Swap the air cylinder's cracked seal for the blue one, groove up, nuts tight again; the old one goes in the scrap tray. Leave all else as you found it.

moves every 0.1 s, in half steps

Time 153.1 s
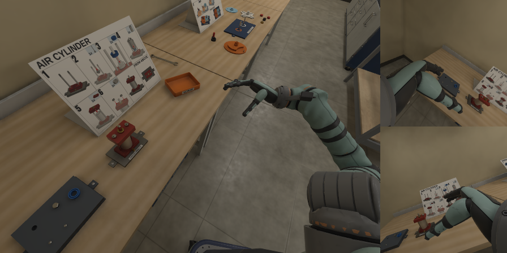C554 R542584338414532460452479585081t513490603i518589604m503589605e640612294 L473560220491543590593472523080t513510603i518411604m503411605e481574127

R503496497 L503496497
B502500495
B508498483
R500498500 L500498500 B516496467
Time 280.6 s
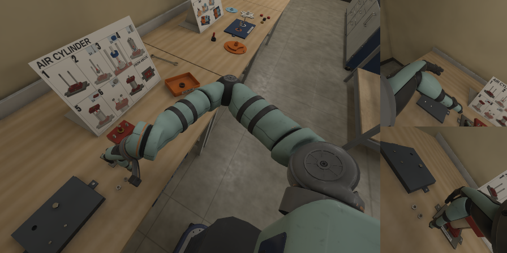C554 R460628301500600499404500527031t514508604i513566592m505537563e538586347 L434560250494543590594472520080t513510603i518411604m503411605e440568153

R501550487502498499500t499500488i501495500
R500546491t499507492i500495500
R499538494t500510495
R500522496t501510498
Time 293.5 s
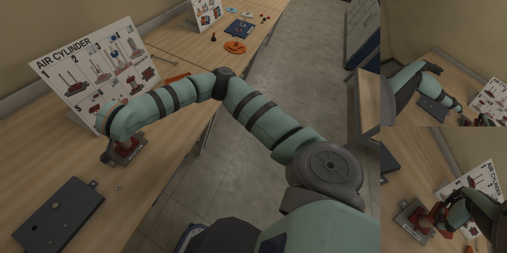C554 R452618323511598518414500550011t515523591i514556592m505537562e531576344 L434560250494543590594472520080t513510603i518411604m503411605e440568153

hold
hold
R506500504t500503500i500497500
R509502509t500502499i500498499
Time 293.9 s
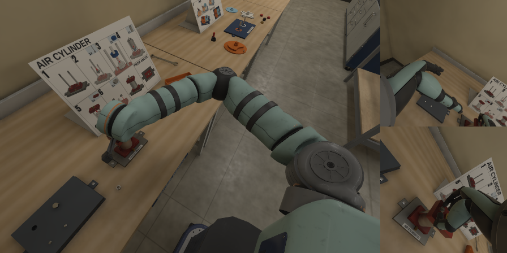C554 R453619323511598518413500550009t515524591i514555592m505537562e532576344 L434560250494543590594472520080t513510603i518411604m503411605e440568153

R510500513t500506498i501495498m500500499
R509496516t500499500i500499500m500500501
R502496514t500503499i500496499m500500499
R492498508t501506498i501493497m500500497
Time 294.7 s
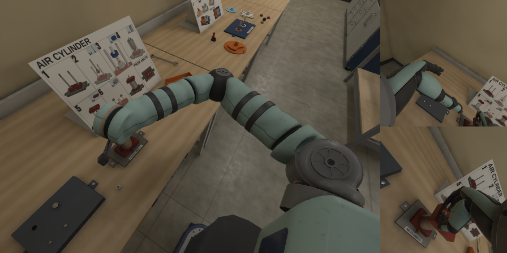C554 R451619320510598517413500550007t510525591i515552591m505536562e529577342 L435560251493543590594473520080t513510603i518411604m503411605e440568153

R525498498t510501500
R531496541t503501500
R514498551
R497498547i499500501
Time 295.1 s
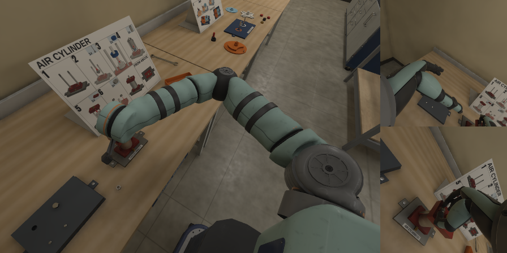C554 R452619324511598518413500550007t515525591i515553591m505536562e533577345 L433560248494543590594472520080t513510603i518411604m503411605e440568152

R484498503t499500500
R472498456
R486498445
R510498463t505503498
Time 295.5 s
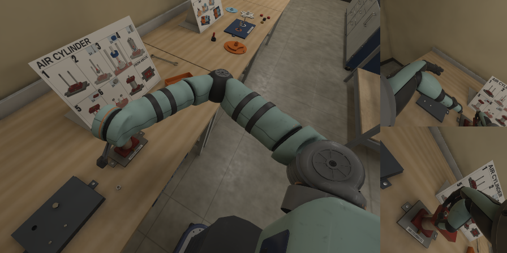C554 R451619319510598518413500550007t514525591i515553592m505536562e528577342 L435560250493543590594472520080t513510603i518411604m503411605e440568153

R527498508t502502499
R535496544t500498500i499503500
R520496539
R504496529i499502500
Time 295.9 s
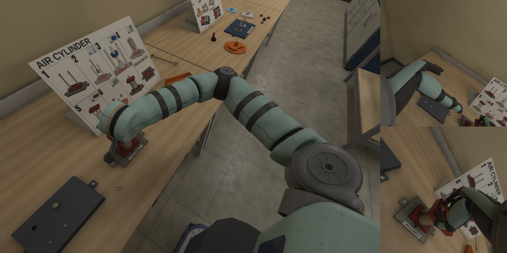C554 R453619323511598518413500550009t515524590i515556592m505536562e533577345 L433560249494543590594472520080t513510603i518411604m503411605e440568153

R495496502i499500500
R490496487t500499500
R492496486
Ri500499500
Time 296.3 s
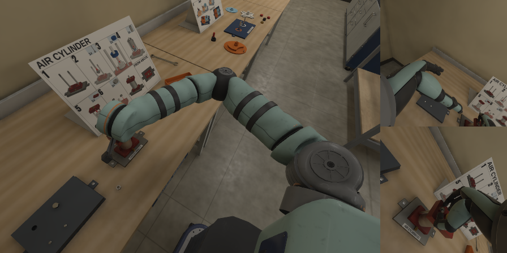C554 R452619323511598518414500550011t514523591i514556592m505536562e531577344 L434560250494543590594472520080t513510603i518411604m503411605e440568153

hold
hold
hold
hold
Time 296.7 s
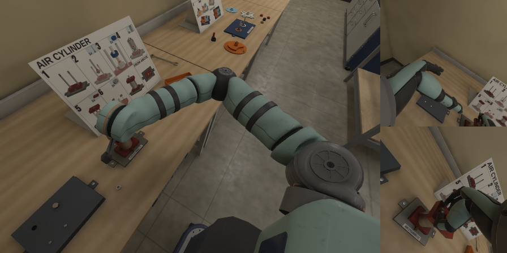C554 R452619323511598518414500550011t514523591i514555592m505536562e531577344 L434560250494543590594472520080t513510603i518411604m503411605e440568153

R508478492t500498500i500502500
R517462479
R537472455500498500500t500499500
R550494434496494502500
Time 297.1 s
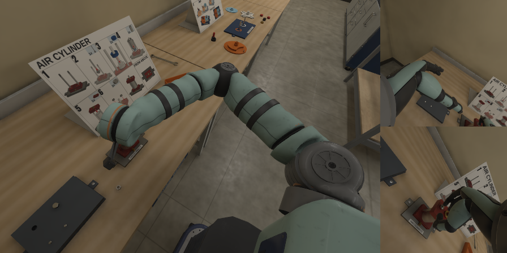C554 R456614318510598518413500550013t514522590i514557592m505536562e532573344 L434560250494543590594472520080t513510603i518411604m503411605e440568153

R534516428491486504500
R510534430483480505500
R495546434481476506500
R488554439481476506500
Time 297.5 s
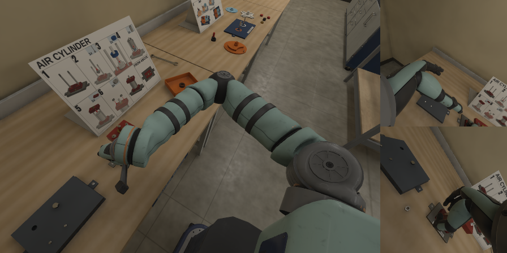C554 R458623301503600508406500535013t514522590i514557592m505536562e531579344 L434560250494543590594472520080t513510603i518411604m503411605e440568153

R489566446484480507500
R491572456487484506500
R494562472
R495546485
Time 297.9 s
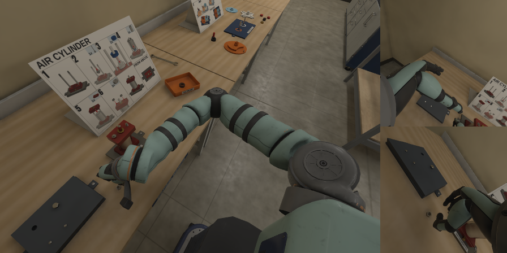C554 R456637292500600500404500526013t514522590i514557592m505536562e530592341 L434560250494543590594472520080t513510603i518411604m503411605e440568153

R499526494
hold
hold
hold
R502516499498494501500
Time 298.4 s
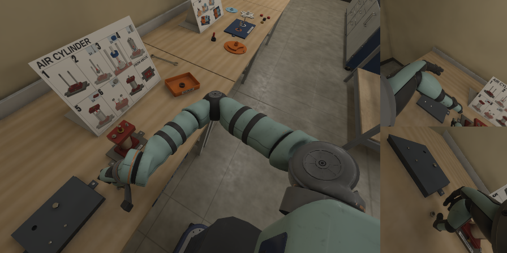C554 R455639292500600500404500526013t514522590i514557592m505536562e530594340 L434560250494543590594472520080t513510603i518411604m503411605e440568153

R502534499498490501500
R502532499
R503524501501496502500
R503518501
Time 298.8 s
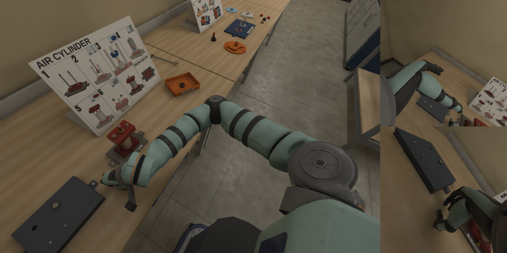C554 R455646292500600500402500521013t514522590i514557592m505536562e532599339 L434560250494543590594472520080t513510603i518411604m503411605e440568153

R504516498
R504510498
hold
hold
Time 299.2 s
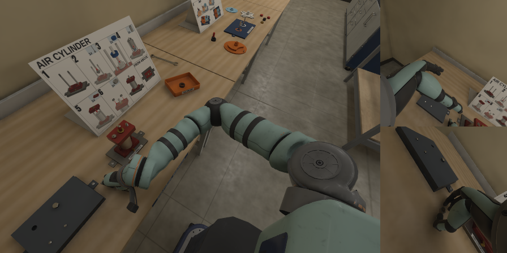C554 R455649292499600500402499521013t514522590i514557591m505536562e533600339 L434560250493543590594472520080t513510603i518411604m503411605e440568153

Rt500503500i500498500
Rt500505500i500495500
hold
Ri500496501
Ri500496501
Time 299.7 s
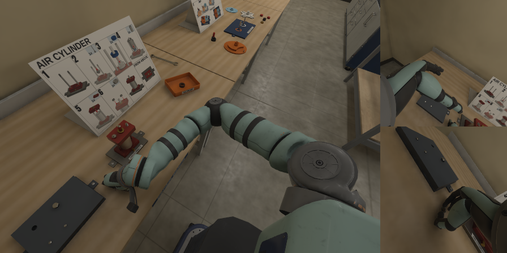C554 R455649292499600500402499521006t514526590i515553591m505536562e533600339 L434560250494543590594472520080t513510603i518411604m503411605e440568153

Rt500501500i500496501
R503498501t500502500i500495500
R503496501t500499500i500499500
R503488501t501502498i501498498m500500499
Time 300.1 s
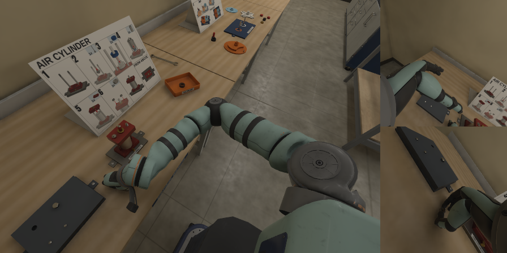C554 R455648292499600500402499521004t514526591i515549592m505536562e533600339 L434560250494543590594472520080t513510603i518411604m503411605e440568153

R503460501t501505497i501495497m500500497
R503432501t501507497i501494497
R507412510t501507497i501493497m500500497
R513402525m500500497
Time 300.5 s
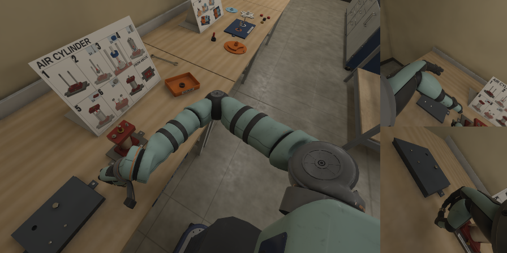C554 R456636293499600500402499521003t515527590i515549591m505536559e532593341 L434560250494543590594472520080t513510603i518411604m503411605e440568153

R522410549
R531424569t500508497m500500497
R536436580
R536444587
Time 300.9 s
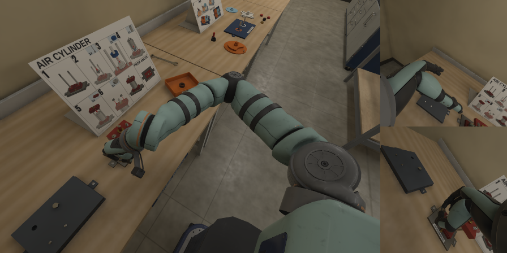C554 R462619306499600500402499521003t515527590i515549591m505537556e543581349 L434560250494543590594472520080t513510603i518411604m503411605e440568153

R530452587499494498500t501507497m500500498
R519462583499484498500
R502476569500474500500
R487490554500468500500m500501499
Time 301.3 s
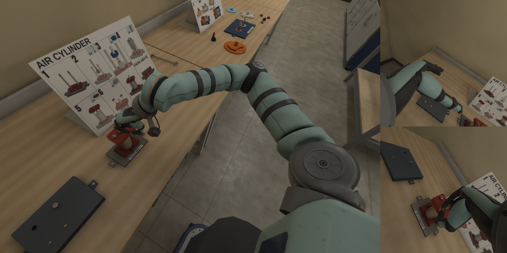C554 R466611324499600499400500509003t515527590i515549591m505537554e556577354 L434560250494543590594472520080t513510603i518411604m503411605e440568153

R479498546502466499500
R477502541501466502500
R475508533501474502500
R480512524501484502500
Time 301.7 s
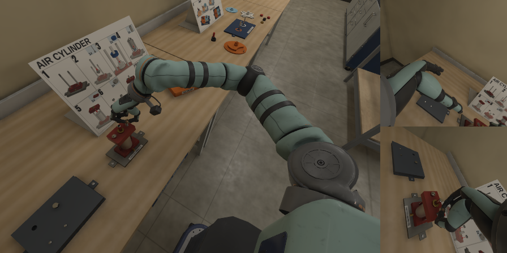C554 R461612333500600499401499488003t515527590i515549591m505538553e554580353 L434560250494543590594472520080t513510603i518411604m503411605e440568153

R490508511
hold
R501498497502500499500
hold
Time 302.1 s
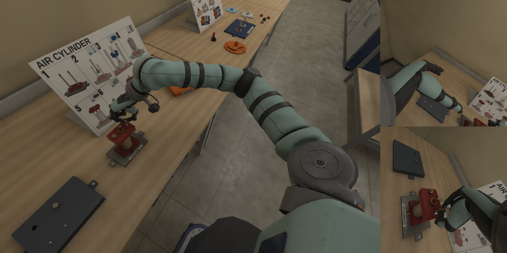C554 R459614335500600500402500483003t515527590i515549591m505538553e553581353 L434560250494543590594472520080t513510603i518411604m503411605e440568153

hold
hold
R502500499
R502506499
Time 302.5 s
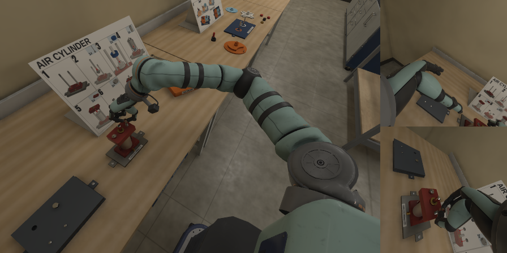C554 R459615335500600500402500483003t515527590i515549591m505538553e553581353 L434560250494543590594472520080t513510603i518411604m503411605e440568153

R502508499
R502508499
R502508499
R501508497
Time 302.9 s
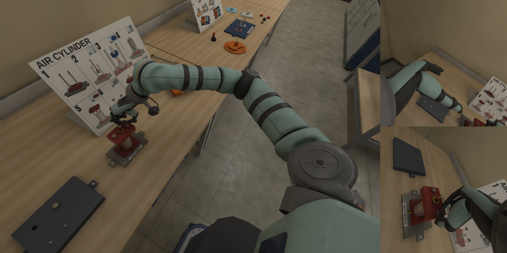C554 R458617335500600500402500483003t515527590i515549591m505538553e553583353 L434560250494543590594472520080t513510603i518411604m503411605e440568153

R501508497
R502508499
R502506499
hold
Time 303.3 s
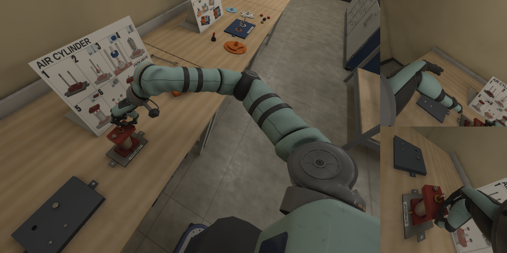C554 R459619335500600500402500483004t515527590i515549591m505538553e553584353 L434560250493543590594472520080t513510603i518411604m503411605e440568153

hold
R502500499500538500500t500509496i501492496
R503500501500578500500t501510495i502491495
R504500500500594500500t501511495
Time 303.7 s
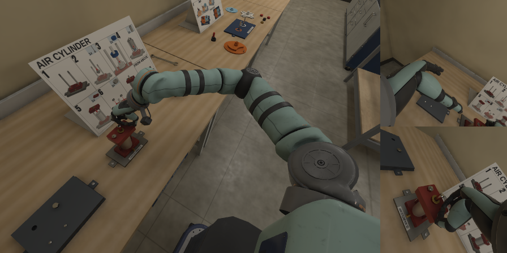C554 R459619335500600500402500520003t515528590i516549591m505538553e553582353 L434560250493543590594472520080t513510603i518411604m503411605e440568153

R504498498500592500500
R502498499501564502500i501490495
R500496500501528502500t501507497i501493497
R500496500500504500500t501502499i501498499
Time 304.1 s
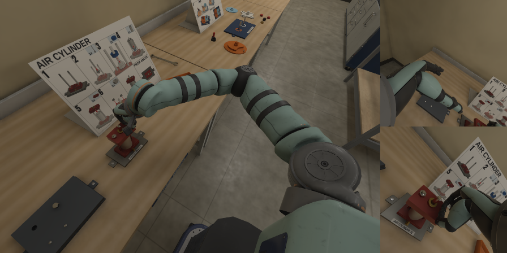C554 R459619335499600500416499555003t514528590i516548591m505538553e548579352 L434560250494543590594472520080t513510603i518411604m503411605e440568153

R503496501500494500500t501500500i501500500
R506494508500492500500t501499500i500501500
R511492515501492497500t500499500i500502500
R514492518
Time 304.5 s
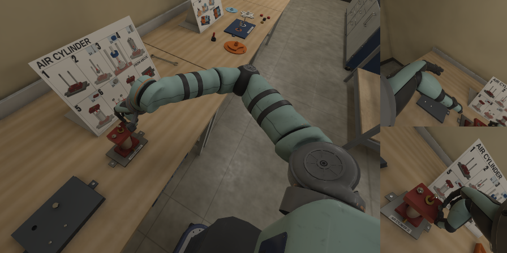C554 R460618337500600500414500550005t515526590i516550591m505538553e550579352 L434560250494543590594472520080t513510603i518411604m503411605e440568153

R513496518
R502498514t500501500i499502500m500499504
R491498504m500499506
R478496475t500500501i499502500m500499506
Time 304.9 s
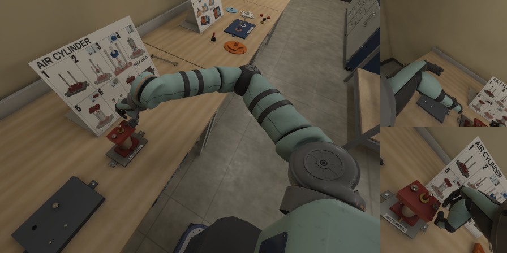C554 R459618339500600500414500550005t515526590i516552591m505536558e551578353 L434560250493543590594472520080t513510603i518411604m503411605e440568153

R473496449m500500505
R491496451
R513498466t507502499
R528498509t504502498m500500501
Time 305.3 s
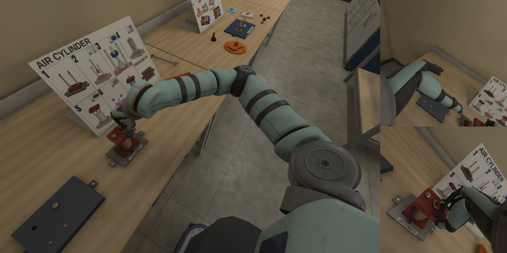C554 R459618332500600500413500550006t514526591i515553591m505536561e547579351 L434560250494543590594472520080t513510603i518411604m503411605e440568153

R533498544t501501499
R516498550t501500500
R492498527
R471496484
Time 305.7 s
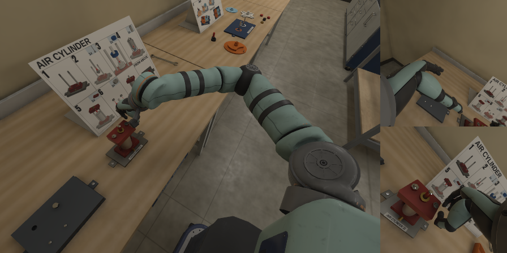C554 R460618339500600500414500550006t515526590i515553591m505536562e551578353 L435560250493543590594473520080t513510603i518411604m503411605e440568153

R467496449
R490498452m500500501
R513498466
R531498510
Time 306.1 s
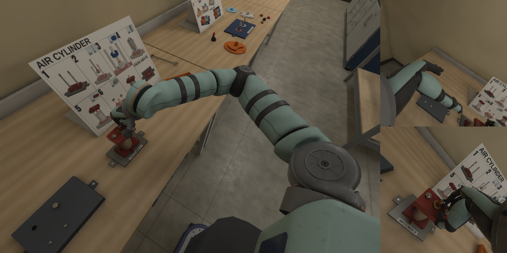C554 R459618332500600500413500550007t515526590i515553591m505536562e547579351 L434560250494543590594472520080t513510603i518411604m503411605e440568153

R536496546
R516498550500500500500
R490498526
R471496484
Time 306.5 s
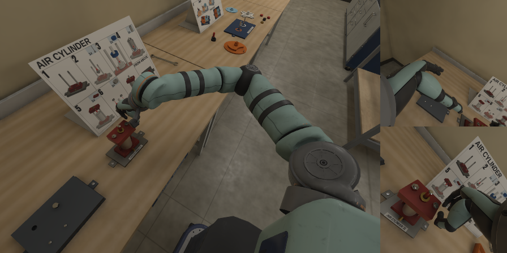C554 R460618339500600499413500550006t515526590i515553591m505536563e551579353 L435559250493543590594473520080t513510603i518411604m503411605e440568153

R467498451
R490498452
R513498466
R529498511
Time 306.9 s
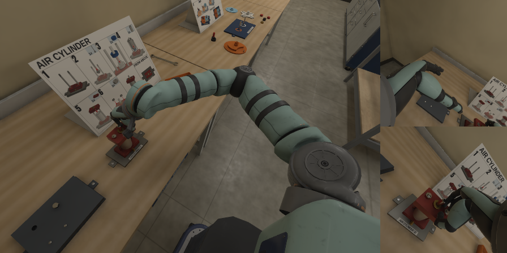C554 R459618332500600500413500550007t515526590i515553591m505536563e547579351 L434560250494543590594472520080t513510603i518411604m503411605e440568153

R534498546
R515498548
R492498526
R471496484
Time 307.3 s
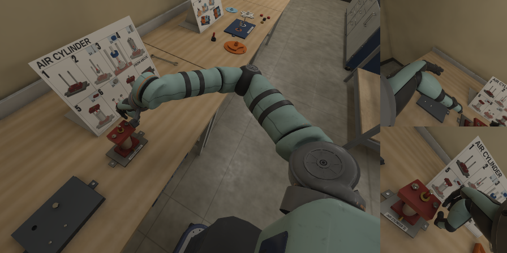C554 R460619339500600500413500550006t515526590i515553591m505536563e552579353 L435560250493543590594473520080t513510603i518411604m503411605e440568153

R467496449
R489498450
R513498466t507502499
R531498510t504502499
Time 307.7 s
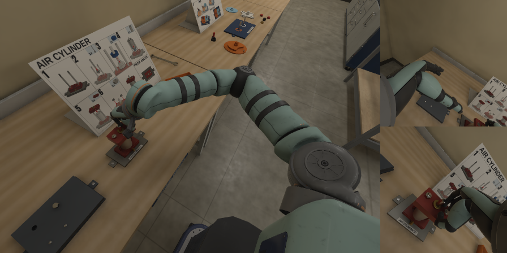C554 R459619332500600500413500550007t514526590i515553591m505536563e547579351 L434560250494543590594472520080t513510603i518411604m503411605e440568153

R536498546t501501500
R516498550
R490498526
R471496484
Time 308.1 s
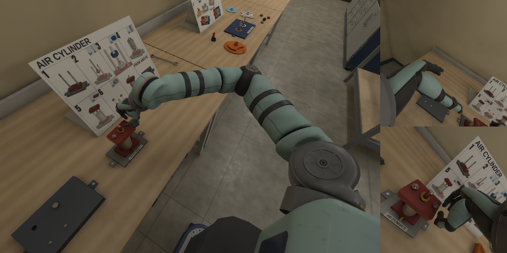C554 R460619339500600499413500550006t515526590i515553591m505536563e551579353 L435560250493543590594473520080t513510603i518411604m503411605e440568153

R467498449
R489498450
R514498468
R531498510t503502499
